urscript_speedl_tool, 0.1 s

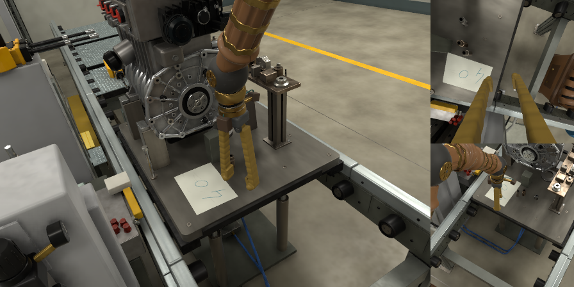R 1 600 668, 1 100 -1, 80 -2 -60, 62. Camera 1327, -7 58 81, 99 12 0

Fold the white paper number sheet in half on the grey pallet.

speedl(in_tool([-0.011, -0.236, 0.056, 0.05, -0.01, 0.75]), a=5)
rq_move(143)
